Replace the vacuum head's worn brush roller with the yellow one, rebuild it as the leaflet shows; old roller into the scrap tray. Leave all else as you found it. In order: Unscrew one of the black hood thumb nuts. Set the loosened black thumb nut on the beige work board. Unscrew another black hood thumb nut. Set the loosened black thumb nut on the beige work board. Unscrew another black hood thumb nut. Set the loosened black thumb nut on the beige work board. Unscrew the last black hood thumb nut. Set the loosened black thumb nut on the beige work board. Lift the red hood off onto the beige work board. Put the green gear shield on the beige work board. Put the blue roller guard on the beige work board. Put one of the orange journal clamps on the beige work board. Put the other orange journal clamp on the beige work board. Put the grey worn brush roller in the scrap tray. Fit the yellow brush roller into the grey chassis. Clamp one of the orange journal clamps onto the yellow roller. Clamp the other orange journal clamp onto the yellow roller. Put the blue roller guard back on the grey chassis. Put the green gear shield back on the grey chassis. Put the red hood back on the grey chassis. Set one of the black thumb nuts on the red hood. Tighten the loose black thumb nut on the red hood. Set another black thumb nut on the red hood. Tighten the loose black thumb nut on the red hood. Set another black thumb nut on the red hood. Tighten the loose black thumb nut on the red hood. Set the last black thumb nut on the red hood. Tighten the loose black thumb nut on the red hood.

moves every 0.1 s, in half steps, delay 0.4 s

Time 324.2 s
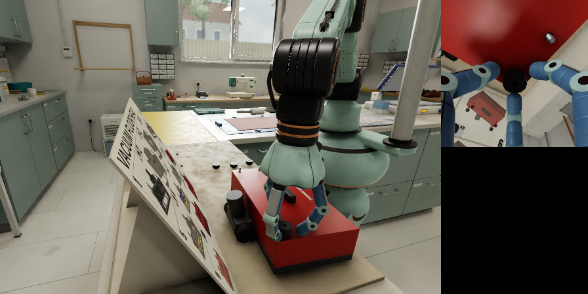C519 R526560333500600500535500406037t500474647i523513646m477513646e567465403

Rt500506500i497498501m504498500
hold
Rt500506500i496498500m504498500
Rt500506500i495497500m504498500
Rt500505500i495497500m504498500
Rt500501500i495497500m504497500
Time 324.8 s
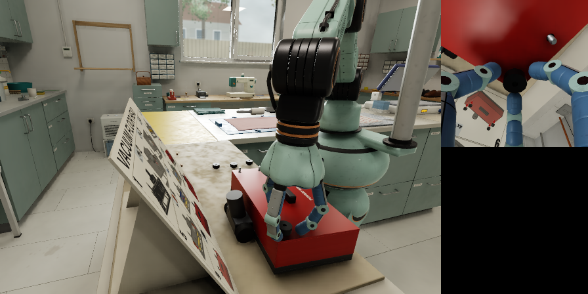C519 R526560333500600500535500406029t500479647i521512647m480511647e567465403

R502500499500508500500t500502499i499499499m501499499
R501502497500544500500t500506497i495497497m505497497
R499502498500582500500
R500500500500598500500
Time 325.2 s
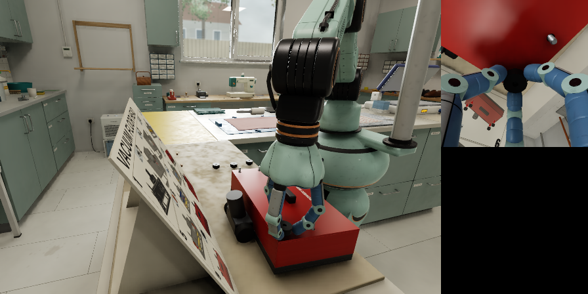C519 R526560333500600500535500406023t500482647i517510647m483510647e567465403

R500500500500602500500i495498498
R499500498500604500500
R499498498500606500500
R499498498500604500500
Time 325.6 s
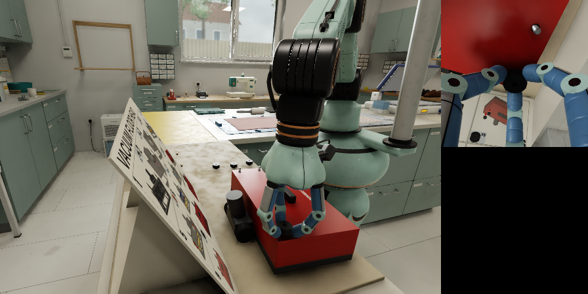C519 R526560333500600500486500401021t500482647i517509646m484510646e567465403

R499498498500604500500
R499498498498604501500
R498498501498604501500
R498498501500604500500
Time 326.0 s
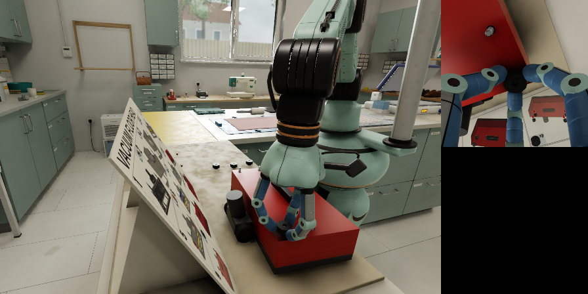C519 R526560333500600501415500448021t500482647i517509646m484510646e567466402

R497500499500604500500m503496498
R498500501500604500500
R498498501500604500500
R498498501500604500500
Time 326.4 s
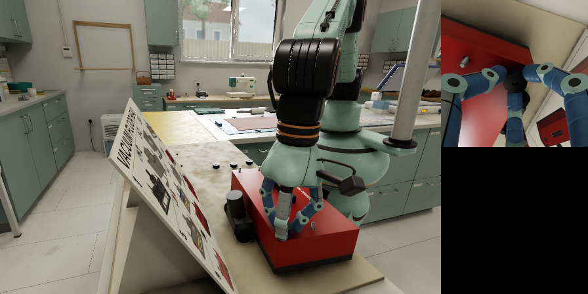C519 R526560333500600500401500513021t500482647i517509647m484510646e567465403

R498498501500606500500
R496498502500604500500
R497500503500598500500i493500498m503498499
R499500503500562500500
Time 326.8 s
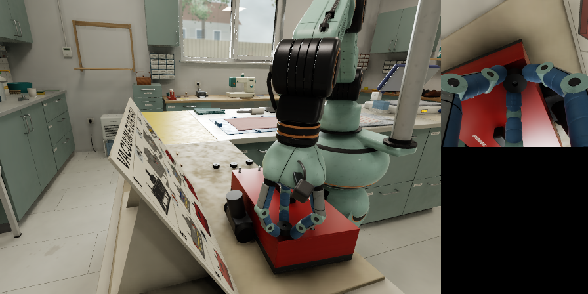C519 R526560333500600500446500584021t500482647i517508647m484508646e567465403

R501500502501522502500i494502499m502495499
Ri494501498
hold
R498500501500504500500i496498498
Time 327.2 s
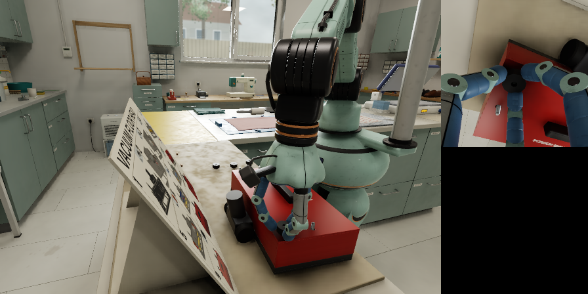C519 R526560333500600500498501600021t500482647i517507646m484511646e566465403

R500500500500526500500m502494498
R500500500500548500500
R498500501500536500500
R498500501500514500500
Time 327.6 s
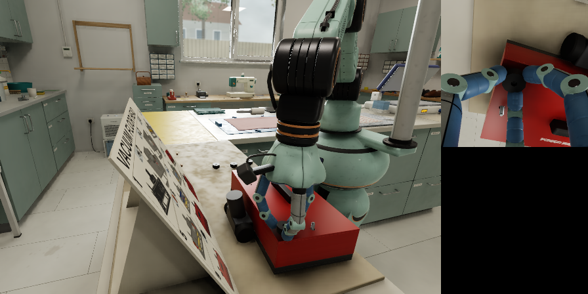C519 R526560333500600500501500600021t500482647i515510646m484510646e567465403

R499500503m504499499
hold
Rt500504498i496499498m503499499
Rt500501500i499500500m501499500
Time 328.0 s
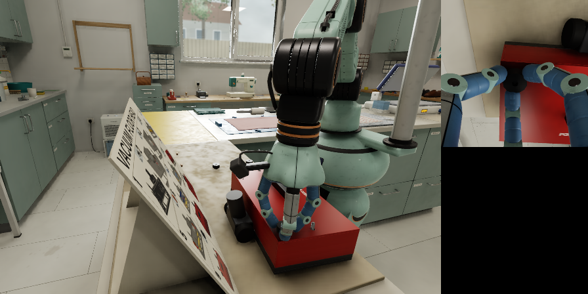C519 R526560332500600500524500597021t500482647i516509646m483507646e567465403

Rt500499500i501501500m499500500
R499500503t500497500i503502500m497502500
Rt500495500i504503500m495503500
Rt500490499i507504500m492506500
Rt500492499m496505500
Rt500496499
Ri501501500
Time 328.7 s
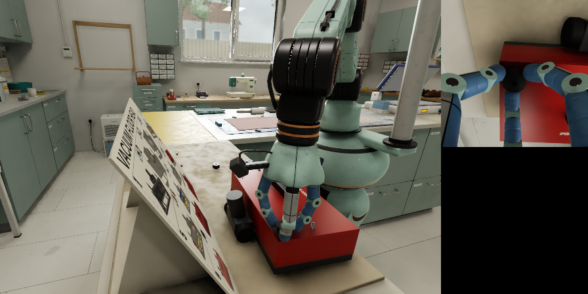C519 R526560333500600500524500597026t500479647i518510646m481508646e567465403

Rt500501500
R500496500
R499476498
R498458505500496500500
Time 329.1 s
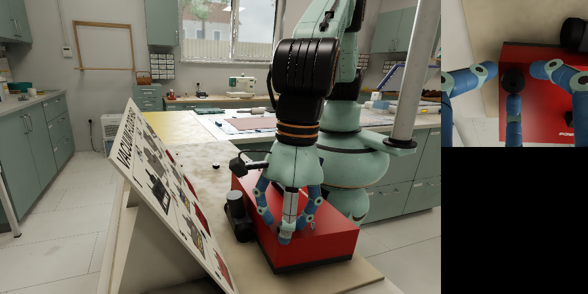C519 R526560333500600500524500597040t500471646i524514646m476513646e567465403

R489456549500474500500
R475462598500452500500
R468472621502442499500
R467480624502440499500
R469486623502438499500
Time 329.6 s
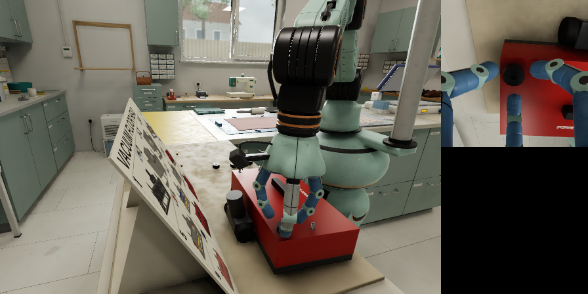C519 R526554334500600500520500598040t500472646i524514646m476513646e567459407

R469490623502438499500
R467498624502438499500
R464508623502438499500
R463516621502440499500
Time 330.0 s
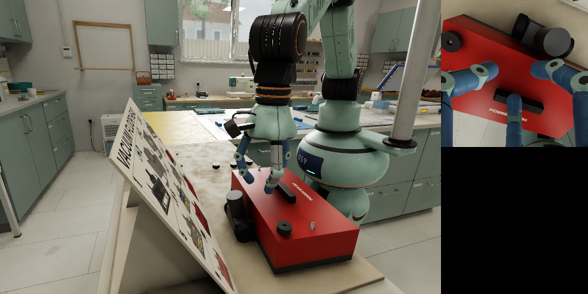C519 R518548363500600499472500596040t500472646i524514646m476514646e566444423

R465520624502438499500
R470526620500438500500
R471532618501438502500
R469538618503438501500
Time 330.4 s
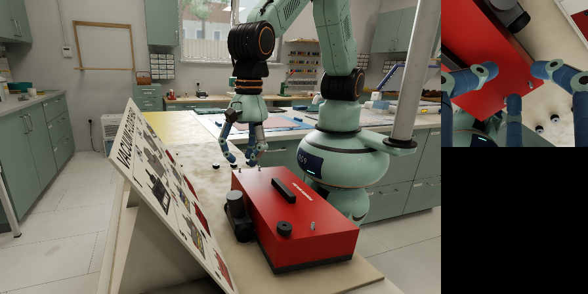C519 R511549387500600499436500577040t500472646i524514646m476514646e565437436

R466546613503438501500
R469554608500438500500
R471558602500438500500
R480550579503438501500
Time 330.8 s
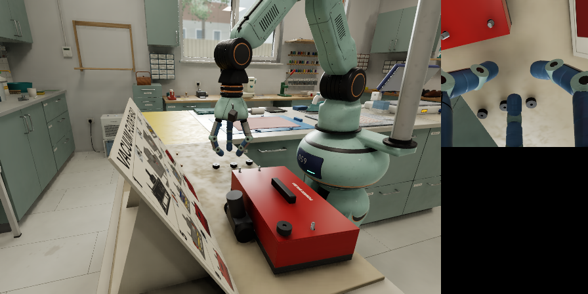C519 R505555413500600499409500541040t500472646i524514646m476514646e561436447

R487534549503442501500
R494518522501464502500
R496508511501486502500
R498504505
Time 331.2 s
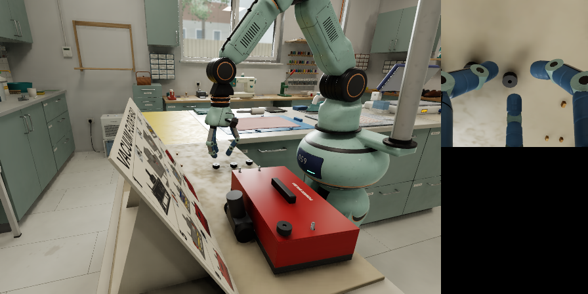C519 R498568437501600499400501490040t500472646i524514646m476514646e553440454

hold
hold
hold
R502514499
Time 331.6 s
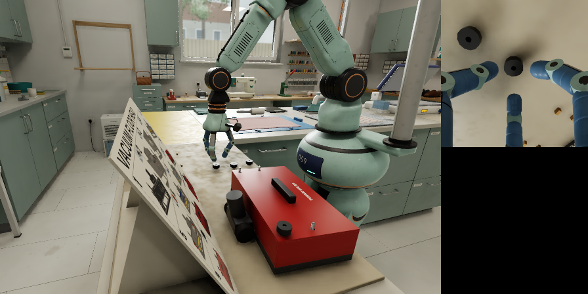C519 R497570440500600500403500474040t500472646i524514646m476514646e551441455

R502528499
R500534500
R500532500
R501526502
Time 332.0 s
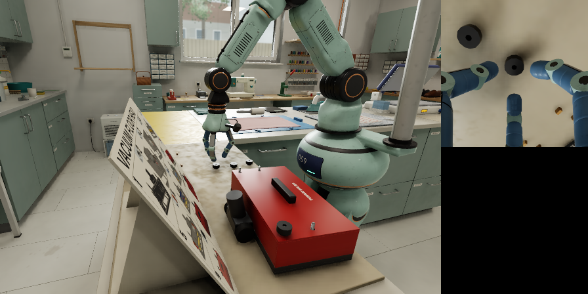C519 R497571440500600500403500474040t500472646i524514646m476514646e550442455

R500518500
R500508500
hold
hold
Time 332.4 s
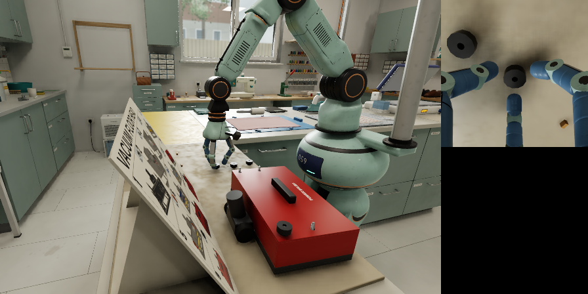C519 R497578440500600500403500474040t500472646i524514646m476514646e547445454

hold
Rt500504500i496498500m504498500
hold
Rt500504500i496498500m504498500
Rt500504500i496498500m504498500
Rt500504500i496498500m504498500
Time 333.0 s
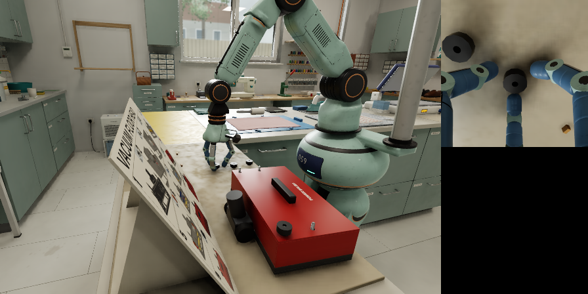C519 R497579440500600500403500475038t500473646i523513646m477513646e546446453

Rt500504500i496498500m504498500
Rt500504500i496497500m504498500
Rt500504500i496497500m504498500
Rt500501500i497498499m503499499
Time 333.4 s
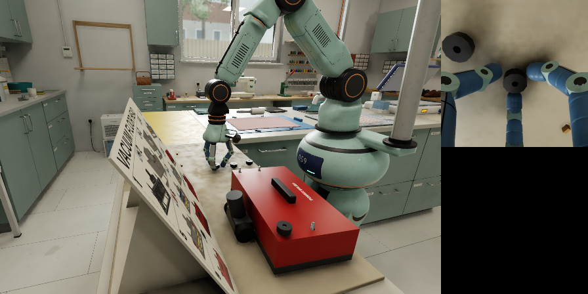C519 R497579440500600500403500475028t500478646i519511647m481511646e546446453

Rt500506497i491495495m509495495
Rt500511494i485492491m514492491
Rt500512494i484491490m516491491
Ri484491491m515492492
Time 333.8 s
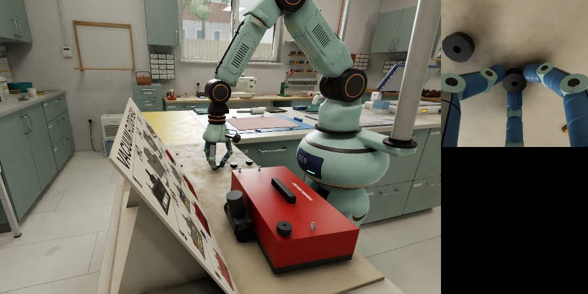C519 R497579440500600500403500475022t500481647i516509647m484509647e546446453

hold
R500496500
R500492500
R500480500
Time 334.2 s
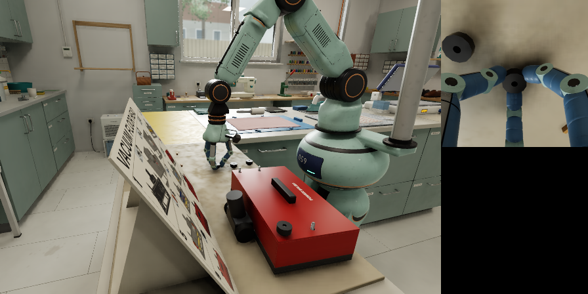C519 R497579440500600500403500475019t500482646i515509646m485508646e546446453

R501460502
R501458502
R500478500
R500494500
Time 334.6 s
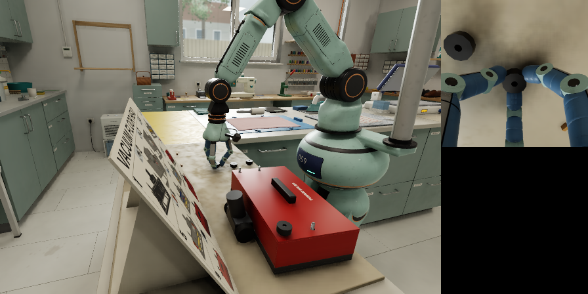C519 R497577440500600500403500475019t500482646i515509646m485508646e547445454

hold
hold
R514476463500458500500
R529452426500416500500
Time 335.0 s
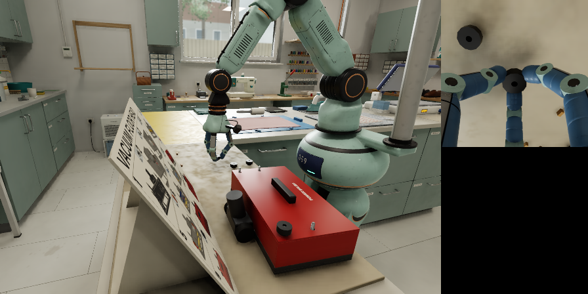C519 R497571440500600500403500475019t500482646i515509646m485508646e551441455

R537446410500402500500
R540452406500400500500
R540454402499398498500
R540458402499400498500
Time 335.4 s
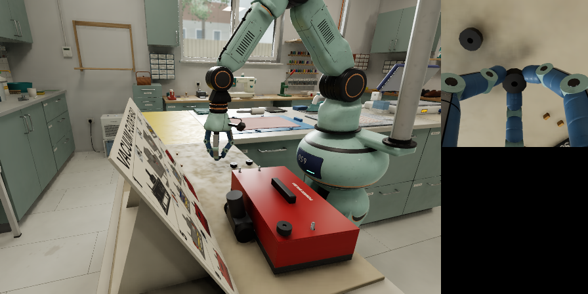C519 R500566433500600500416500446019t500482646i515509646m485508646e555438452

R539462404499400498500
R539466404500400500500
R537470405500400500500
R536472403499400498500
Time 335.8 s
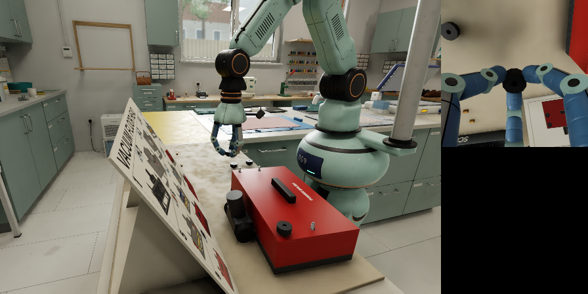C519 R510555409500600500484500401019t500482646i515509646m485508646e563435445

R538476403499400498500
R542478401497400499500
R542480401497402499500
R539482400500402500500
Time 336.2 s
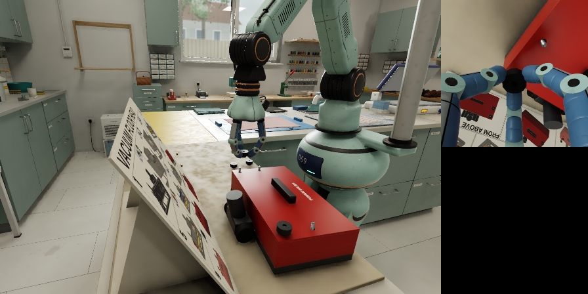C519 R517549391500600501548501412019t500482646i515509646m485508646e568434438

R539484395500398500500
R538486398499400498500
R543490398497398499500
R544498400497400499500
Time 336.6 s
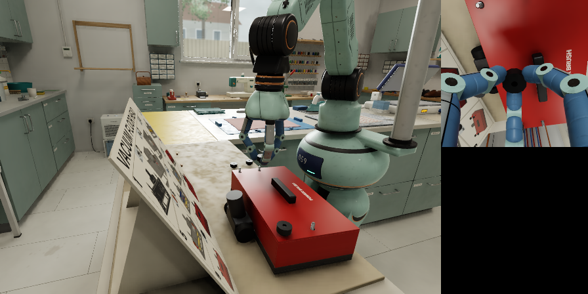C519 R527544367500600501597500477019t500482646i515509646m485508646e572437428

R544512402498400501500
R539528411498406501500
R523530448499444498500
R508524483497480499500
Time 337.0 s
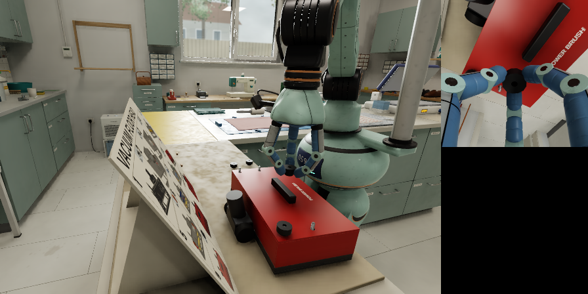C519 R536543345500600500586500551019t500482646i515509646m485508646e574445416

R499514503498498501500
R497508503
R498506501
hold
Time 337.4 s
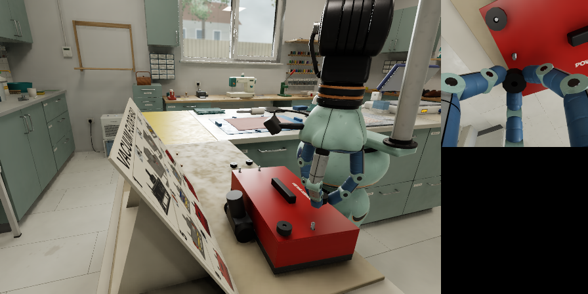C519 R541548335500600500563500578019t500482646i515509646m485508646e575452408

hold
hold
R498514501
R498528501
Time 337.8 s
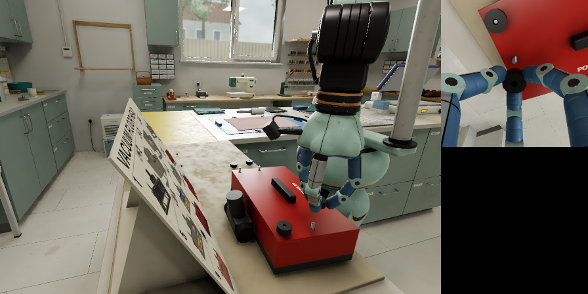C519 R540549336500600500563500577019t500482646i515509646m485508646e575452408

R498532501
R498528501
R500522500t500512494i485490491m514493493
R500518500
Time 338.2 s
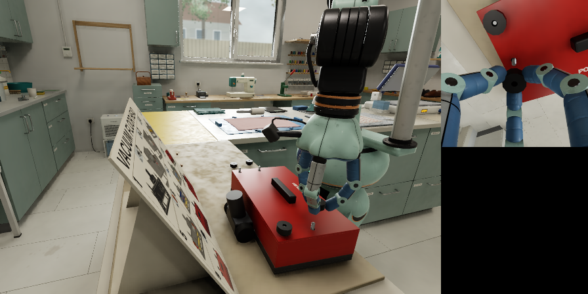C519 R540552336500600500564500577019t500482646i515509646m485508646e574454407

R500514500
R500512500
R500510500
R498506501
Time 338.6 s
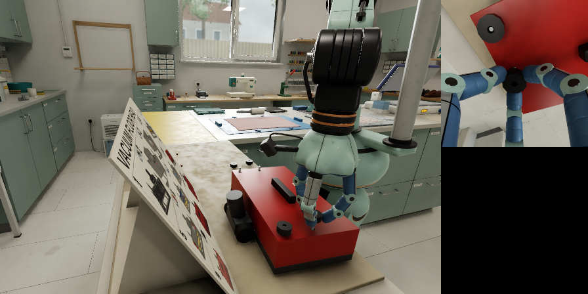C519 R540558336500600500564500577019t500482646i515509646m485509646e574456406

hold
hold
R499500503500546500500
R501500502500592500500
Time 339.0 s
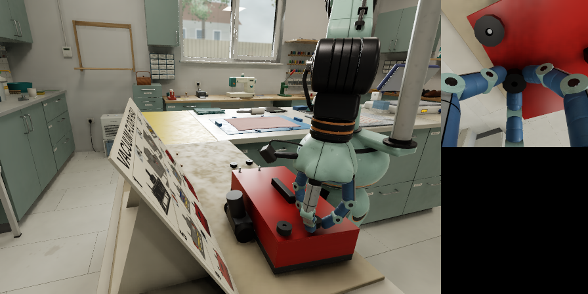C519 R540560336500600500564500577020t500482646i515509646m485509646e573456405

R500500500500610500500
R498500501500612500500
R499500503500612500500
R501500502500610500500
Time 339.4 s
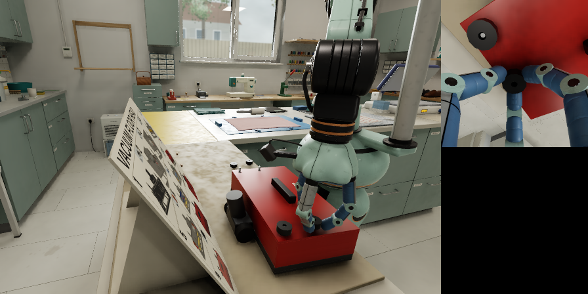C519 R540560336500600500590500544020t500482646i515508646m485509646e573456405

R501500502500610500500
R500500504500610500500
R499500503500612500500
R501500502502614499500
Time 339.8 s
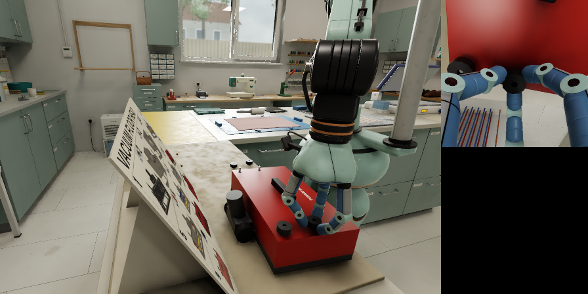C519 R540560336500600500593500463020t500482646i515509646m485509646e573456405

R501500502499614498500
R501500502500612500500
R501500502500610500500
R500500500500610500500
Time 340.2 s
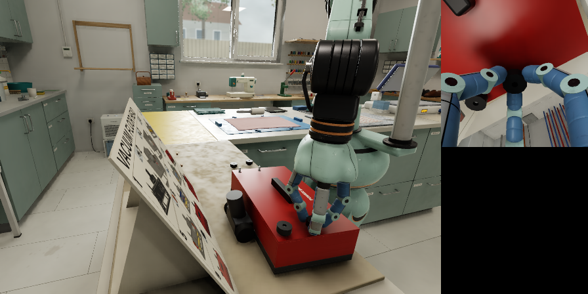C519 R540560336500600500535500406020t500482645i515509646m485509646e573456405

R500500500500612500500
R502500499499610498500
R502500499499610498500
R500500500500612500500
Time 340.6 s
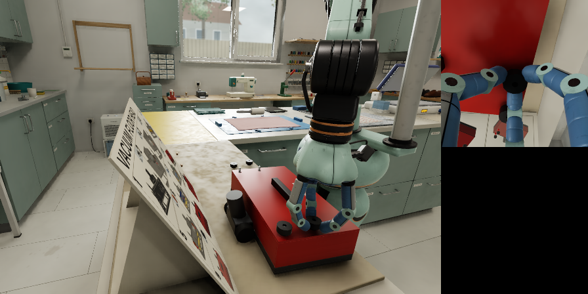C519 R539560336500600500455500411019t500483645i516509646m485509646e573456405

R500500500500612500500
R500500500500610500500t500511495i484492491
R499500498500610500500
R499500498500610500500
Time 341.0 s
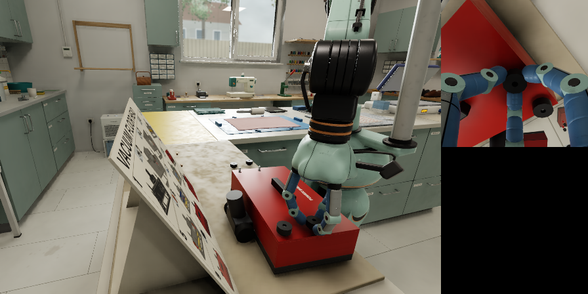C519 R540560336500600500407500463019t500482645i516508646m485509646e573456405

R499500498500610500500
R499500498500608500500
R499500498500610500500
R497500499500610500500
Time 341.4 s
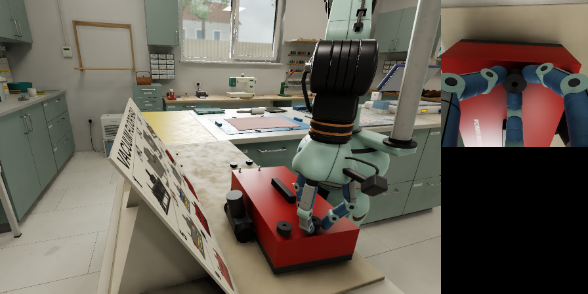C519 R540560336500600500410500545019t500482645i515509646m485509646e573457405

R497500499500610500500
R498500501500604500500
R498500501500566500500
hold
